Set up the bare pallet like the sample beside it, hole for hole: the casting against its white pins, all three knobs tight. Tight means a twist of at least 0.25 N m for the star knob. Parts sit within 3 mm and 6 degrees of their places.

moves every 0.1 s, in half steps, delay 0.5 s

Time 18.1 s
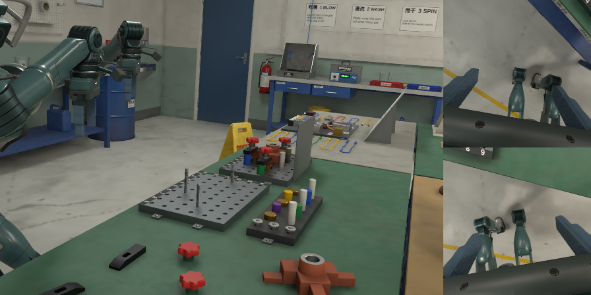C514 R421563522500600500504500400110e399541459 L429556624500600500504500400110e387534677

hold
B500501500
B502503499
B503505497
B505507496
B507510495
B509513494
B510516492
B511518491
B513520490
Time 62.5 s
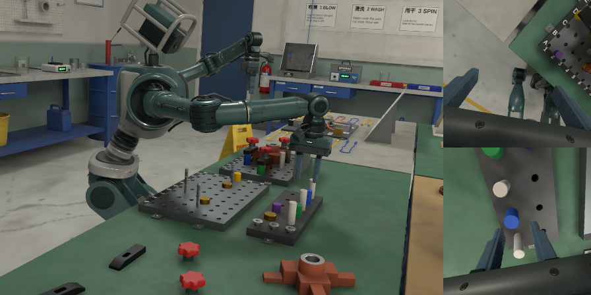C514 R569600554499600501409499541038e495554547 L536556730500600500506500400110e492534781

hold
hold
R499500502500500500494
R497498501500500500462
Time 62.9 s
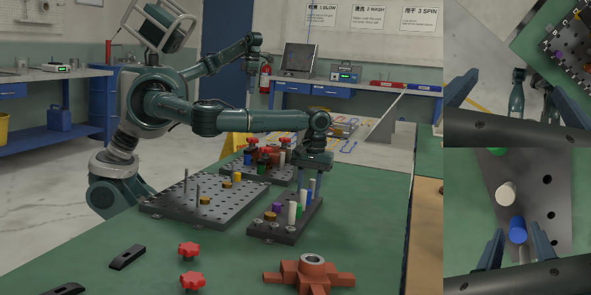C514 R569608554500600501409499541038e495556547 L536556730500600500506500400110e492534781

hold
hold
hold
hold
hold
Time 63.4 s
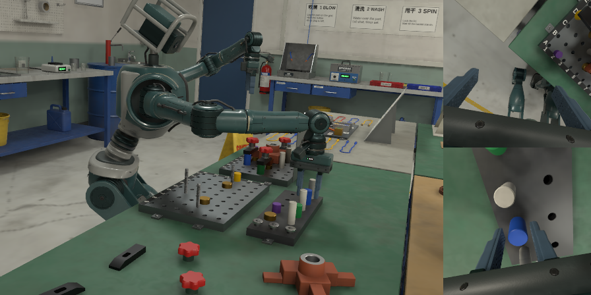C514 R569608554500600501409500541032e495556547 L536556730500600500506500400110e492534781

R499490502
R500478500
R500470500
R499468502
R499462502
R496454500e500478500
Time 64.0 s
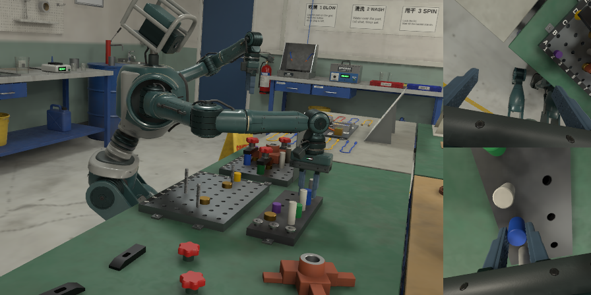C514 R569608554500600501409499541025e495556547 L536556730500600500506500400110e492534781

R473458501
R443468499
R419484497
R407492496
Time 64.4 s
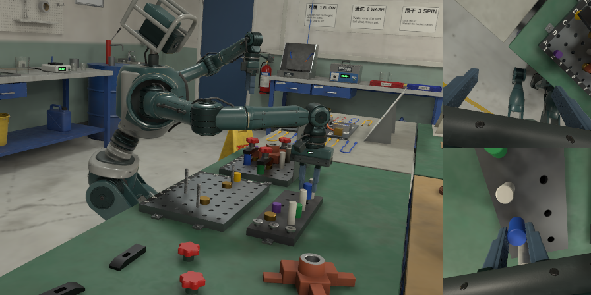C514 R569602554500600501409500541025e495554547 L536556730500600500506500400110e492534781

R399498490
R398498481
R400500473
R404500468
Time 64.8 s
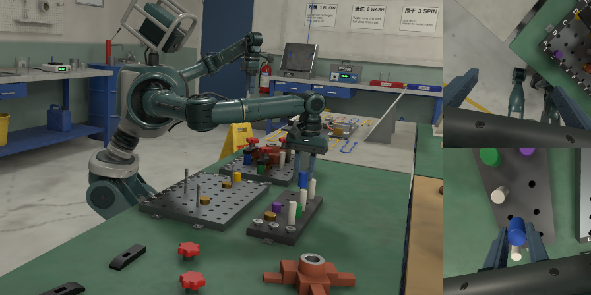C514 R561594554500600500409500541025e485551541 L536556730500600500506500400110e492534781

R404498468
R406496469e407514496
R405496471e408518503
R406498475e409518510
